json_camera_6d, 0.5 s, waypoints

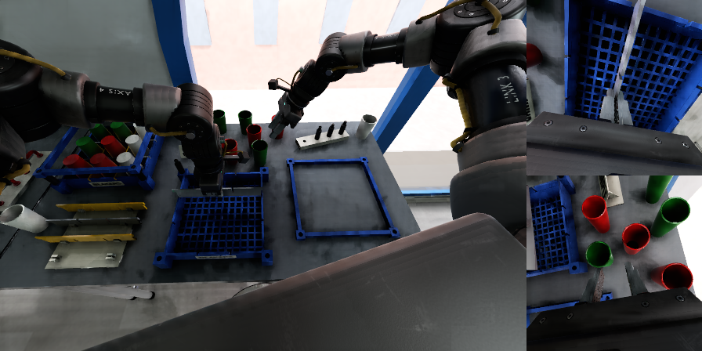R 33 -156 689, -50 52 69, -4 -81 58, 38. L -132 48 599, -1 58 81, 3 81 -58, 3. Base. Head -17 54. Camera 1450, 0 -58 -81
{"right": {"position": [0.033, -0.156, 0.689], "rotation": [-0.864, -0.264, -0.428, -0.039, -0.813, 0.580], "gripper": 0.038}, "left": {"position": [-0.132, 0.048, 0.599], "rotation": [1.000, -0.021, 0.022, 0.030, 0.812, -0.582], "gripper": 0.003}, "base": [0.000, 0.000, 0.000], "head": [-0.299, 0.949]}

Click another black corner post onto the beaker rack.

{"right": {"position": [0.220, -0.204, 0.749], "rotation": [-0.867, -0.262, -0.424, -0.039, -0.812, 0.582], "gripper": 0.038}, "left": {"position": [-0.132, 0.048, 0.600], "rotation": [1.000, -0.022, 0.019, 0.029, 0.814, -0.580], "gripper": 0.000}, "base": [0.000, 0.000, 0.000], "head": [-0.299, 0.949]}
